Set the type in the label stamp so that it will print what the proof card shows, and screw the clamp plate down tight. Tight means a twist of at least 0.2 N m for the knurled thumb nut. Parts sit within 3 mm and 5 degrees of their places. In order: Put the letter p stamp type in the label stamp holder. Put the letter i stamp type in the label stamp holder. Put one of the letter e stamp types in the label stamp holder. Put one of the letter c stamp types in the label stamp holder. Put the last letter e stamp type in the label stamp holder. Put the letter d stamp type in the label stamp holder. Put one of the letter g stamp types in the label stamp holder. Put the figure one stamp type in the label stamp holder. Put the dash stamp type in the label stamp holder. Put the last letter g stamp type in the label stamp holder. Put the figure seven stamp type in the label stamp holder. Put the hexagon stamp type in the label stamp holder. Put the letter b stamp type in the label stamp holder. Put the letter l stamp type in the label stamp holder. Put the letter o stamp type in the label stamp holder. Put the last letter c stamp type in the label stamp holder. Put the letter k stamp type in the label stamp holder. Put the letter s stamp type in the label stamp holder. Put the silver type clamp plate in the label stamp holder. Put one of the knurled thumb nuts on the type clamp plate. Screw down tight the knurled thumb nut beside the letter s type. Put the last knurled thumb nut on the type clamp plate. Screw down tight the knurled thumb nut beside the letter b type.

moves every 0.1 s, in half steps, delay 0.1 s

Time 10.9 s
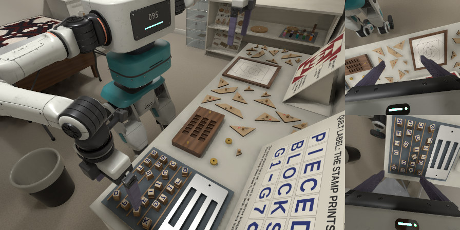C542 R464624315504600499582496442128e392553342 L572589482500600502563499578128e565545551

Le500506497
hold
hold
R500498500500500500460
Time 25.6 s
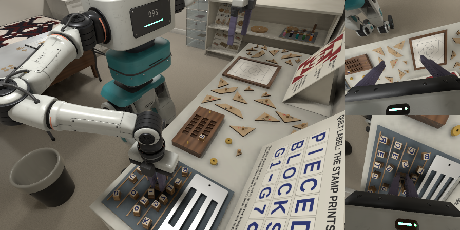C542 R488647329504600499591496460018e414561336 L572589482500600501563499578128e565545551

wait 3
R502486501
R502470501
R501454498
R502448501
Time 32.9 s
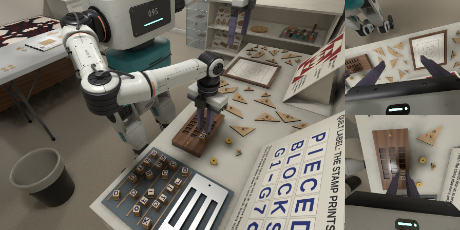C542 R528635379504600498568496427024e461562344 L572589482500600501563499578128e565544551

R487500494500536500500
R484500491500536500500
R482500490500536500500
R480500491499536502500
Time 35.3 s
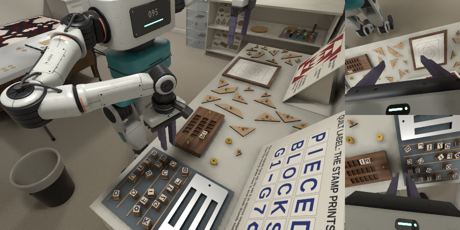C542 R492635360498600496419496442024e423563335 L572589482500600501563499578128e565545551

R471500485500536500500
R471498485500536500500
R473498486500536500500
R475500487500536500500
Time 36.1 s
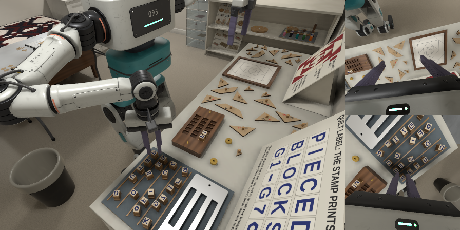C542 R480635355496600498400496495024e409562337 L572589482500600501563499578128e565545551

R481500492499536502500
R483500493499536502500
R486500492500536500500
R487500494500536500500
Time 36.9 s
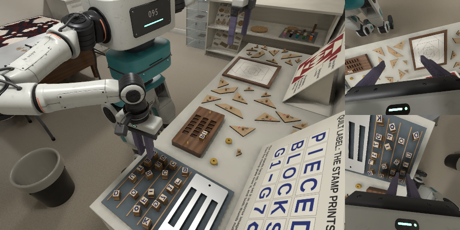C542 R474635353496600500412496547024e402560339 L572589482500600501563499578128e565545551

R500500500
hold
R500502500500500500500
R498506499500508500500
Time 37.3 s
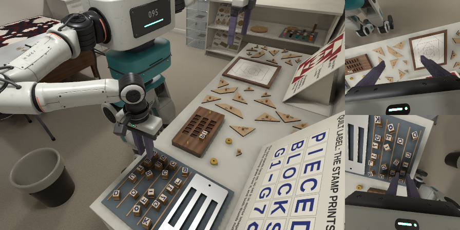C542 R474635353496600500412496548024e402559339 L572589482500600501563499578128e565545551

R498512499500514500500
R501518498500510500500
R503524500
R499528502
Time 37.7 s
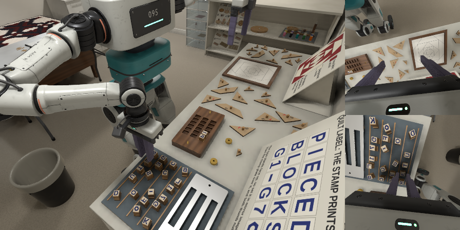C542 R474638352496600501416496554024e402560339 L572589482500600501563499578128e565545551

R499530502
R500528500
R500526500
R498520499
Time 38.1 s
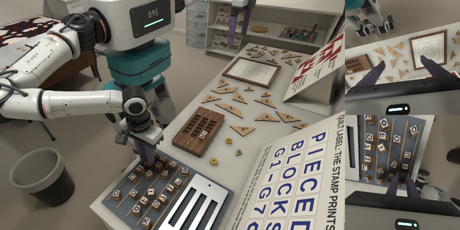C542 R474645353496600501416496554024e403562339 L572589482500600501563499578128e565545551

R498512499
hold
R500502500
hold
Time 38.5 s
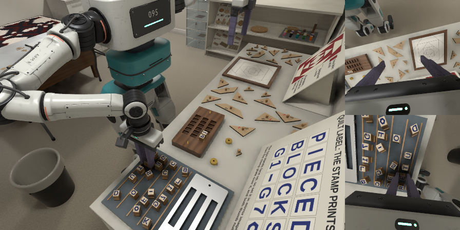C542 R474647353496600501416496554024e403563339 L572589482500600501563499578128e565545551

R500500500
R500500500500500500488
hold
hold
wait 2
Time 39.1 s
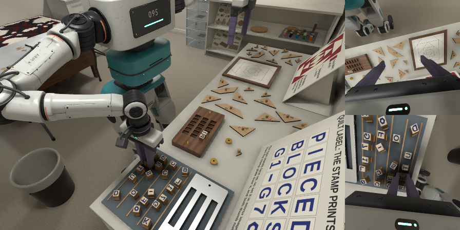C542 R474647353496600501416496554018e403563339 L572589482500600501563499578128e565545551

hold
hold
R500498500500500500494
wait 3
R500488500
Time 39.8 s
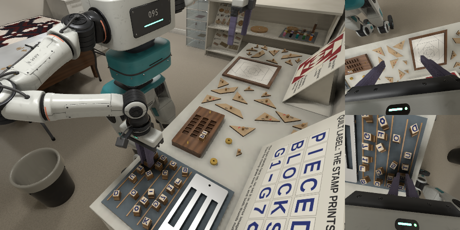C542 R474647353496600501416496554018e403563339 L572589482500600501563499578128e565545551

R500472500
R500456500
R500448500
R502454501500492500500
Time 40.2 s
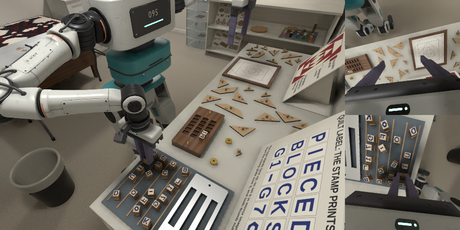C542 R474639353496600500416496554018e402561339 L572589482500600501563499578128e565545551

R503466502500482500500
R505482503502474501500
R508494506502468501500
R511500505500464500500
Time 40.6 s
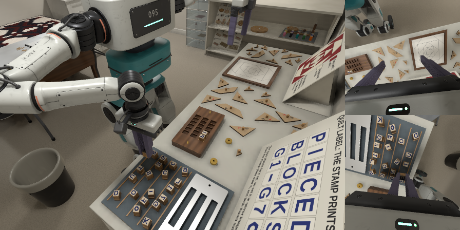C542 R474633353496600500410496543018e402560338 L572589482500600501563499578128e565545551

R513500506498464499500
R515500510500464500500
R516500511500464500500
R519500511500464500500e523498494
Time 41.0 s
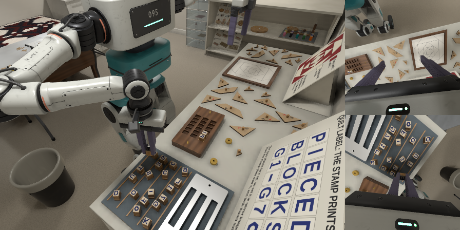C542 R477633354496600499401496516018e406560338 L572589482500600501563499578128e565545551

R519500511500464500500
R520500514500464500500
R521502515500464500500
R524500514500464500500
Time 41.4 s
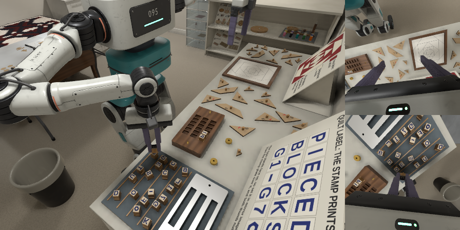C542 R482633356496600498401496488018e411561336 L572589482500600501563499578128e565545551

R529500515500464500500
R529500518501464498500
R529500518501464498500
R530498516498464499500
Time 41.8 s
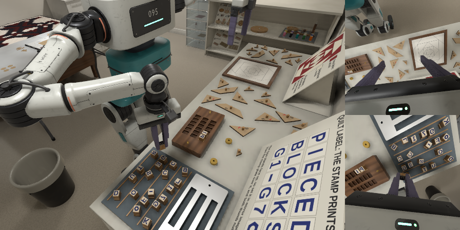C542 R488633360497600497408496461018e418562335 L572589482500600502563499578128e565545551

R532500517498464499500
R531500519500464500500e540498499
R531500519500464500500
R531498519501464498500
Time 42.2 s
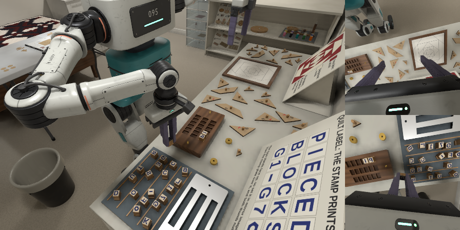C542 R495633363498600496423496437018e427563335 L572589482501600501563499578128e565545551

R531500519501464498500
R531500519500464500500
R532500520500464500500
R532500520500464500500
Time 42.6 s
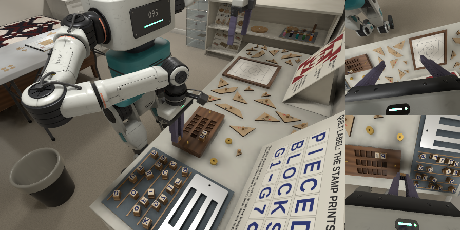C542 R502633367499600496444496417018e435563336 L572589481501600501563499578128e565545551

R532502520500464500500
R533500518498464499500
R532498517500464497500
R531500519501464498500
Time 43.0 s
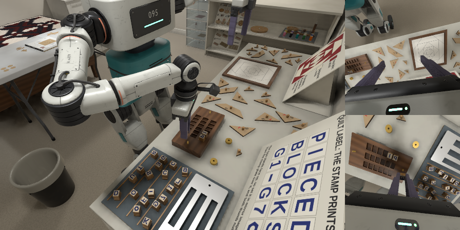C542 R511633372501600495473495404018e446564338 L572589482500600502563499578128e565545551

R530500521500464500500
R528500519500464500500
R527498517500464500500
R526498516500464500500
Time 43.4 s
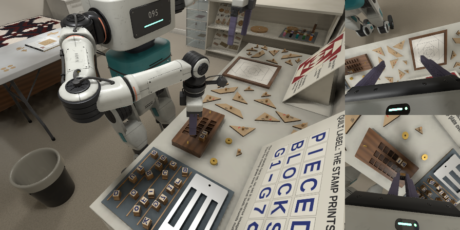C542 R517633376502600496497496400018e452564340 L572589482500600502563499578128e565545551

R526500516500464500500
R526500516501464498500
R524498514501464498500
R522498513498466499500
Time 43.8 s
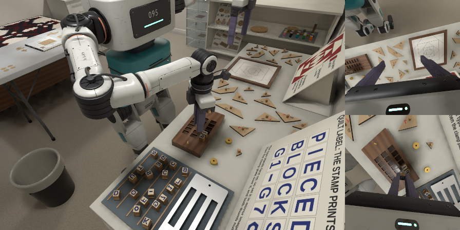C542 R523633379503600497526496403018e458564342 L572589482500600501563499578128e565545551

R521500512498466499500
R518502510500464500500
R515502510500464500500
R516500509500464500500
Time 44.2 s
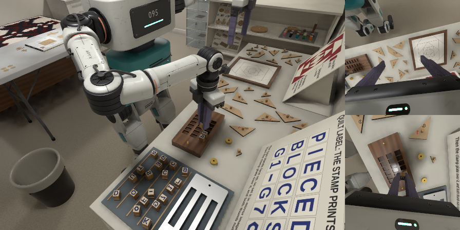C542 R528633382504600497551496414018e463563345 L572589482500600501563499578128e565545551

R514498508500464500500e514490508
R510500507500464500500
R508500506500466500500
R505500503500480500500
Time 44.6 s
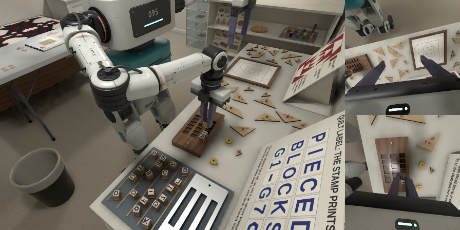C542 R532633384504600498573496432018e466562346 L572589482500600501563499578128e565545551

hold
hold
R502504501501492498500
R503508502500484500500
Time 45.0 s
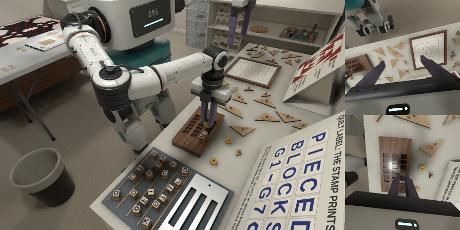C542 R532633385504600499579496439018e467562347 L572589482500600501563499578128e565545551

R500512500
R500516500500498500500
R500520500
R497522500
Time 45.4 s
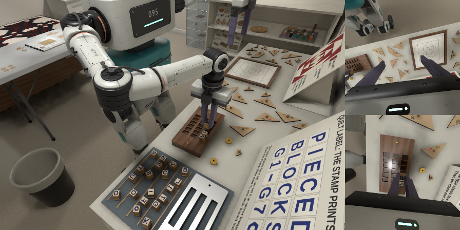C542 R533635385505600499583496445018e467563347 L572589482500600501563499578128e565545551

R499522502
R500518500
R501512498
R501508498
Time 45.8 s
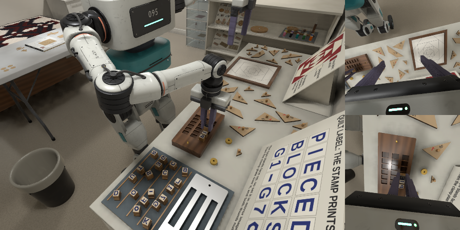C542 R532640385505600499583496444018e467565347 L572589482500600501563499578128e565545551

R500504500
hold
hold
R500502500
R502504501
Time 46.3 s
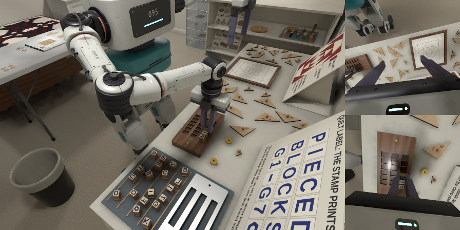C542 R533641385505600499583496444018e467565347 L572589482500600501563499578128e565545551

R502504501
hold
hold
R501500498
hold
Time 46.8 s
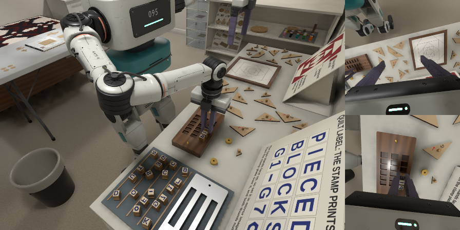C542 R533642385505600499583496444018e467566348 L572589482500600501563499578128e565545551

hold
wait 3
R500502500
R500504500
R500506500
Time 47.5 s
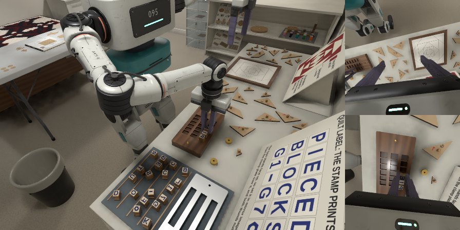C542 R533642385505600499583496444018e467566348 L572589482500600501563499578128e565545551

R500506500
R500506500
R500506500
hold
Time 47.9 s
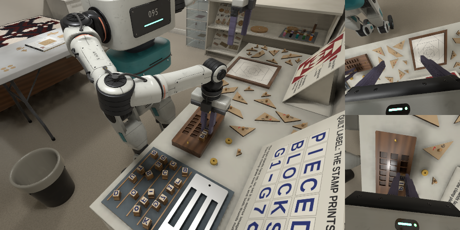C542 R533644385505600499583496444018e467567348 L572589482500600501563499578128e565545551

hold
hold
R500500500500500500515
R500500500500500500506
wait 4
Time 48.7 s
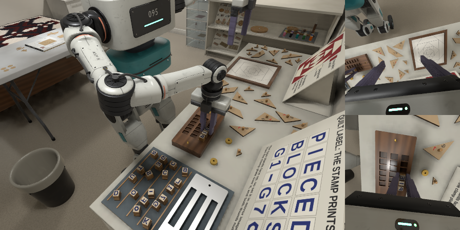C542 R533644385505600499583496444033e467567348 L572589482500600501563499578128e565545551

hold
hold
hold
hold
R500492500
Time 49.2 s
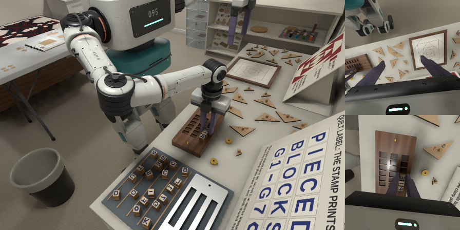C542 R533644385505600499583496444024e467567348 L572589482500600501563499578128e565545551

R502482501
R502472501
R500466500
R495470494500508500500
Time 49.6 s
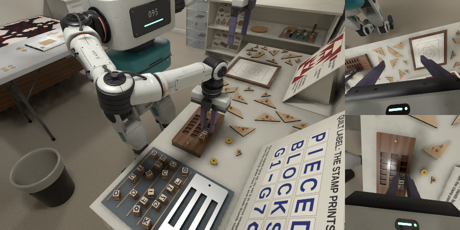C542 R533639385505600499583496445024e467564347 L572589482500600501563499578128e565545551

R488478486500516500500
R480488476502526501500
R471496465502534501500
R459500454500536500500
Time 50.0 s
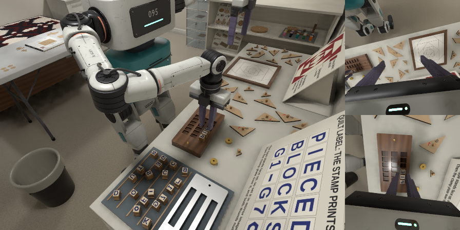C542 R530635382505600499576496435024e464563345 L572589482500600501563499578128e565545551

R452502447500536500500
R448500442499536502500
R446498438499536502500
R443498435500536500500
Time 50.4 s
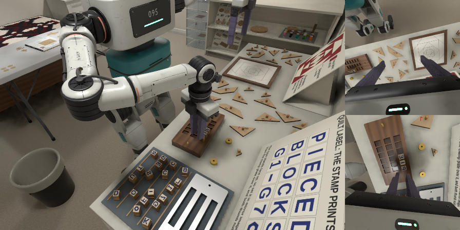C542 R520635370504600498555496416024e451563339 L572589482500600501563499578128e565545551

R439500433500536500500
R441500434502536501500
R444500437500536503500
R448500442499536502500
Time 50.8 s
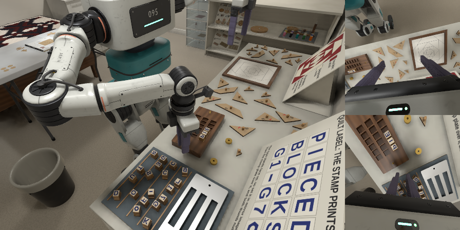C542 R506635355504600497529496404024e433562335 L572589482500600501563499578128e565545551

R453502448500536500500
R460502455500536500500
R469502461499534502500
R476506471499528502500
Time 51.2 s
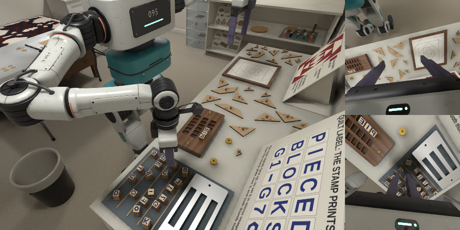C542 R494635342502600496498496400024e419561335 L572589482500600501563499578128e565545551

R484512481500520500500
R492518490500510500500e494498501
R500524497
R501528498
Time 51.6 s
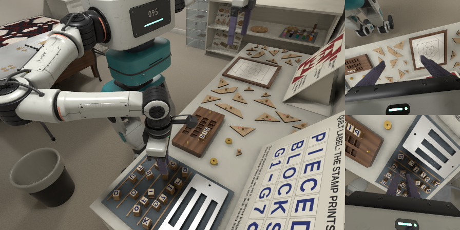C542 R491637339501600496485496401024e417561335 L572589481500600501563499578128e565545551

R500530500
R500528500
R500526497
R500520497
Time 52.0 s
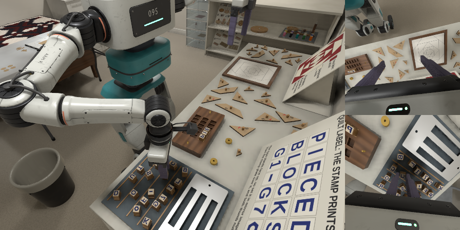C542 R491644339501600496485496401024e417563336 L572589482500600501563499578128e565544551

R500512500
R502506501
hold
hold
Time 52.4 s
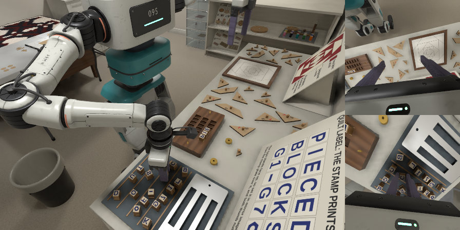C542 R491647338501600496485496401024e418564336 L572589482500600501563499578128e565544551

hold
hold
R499498502500500500488
hold
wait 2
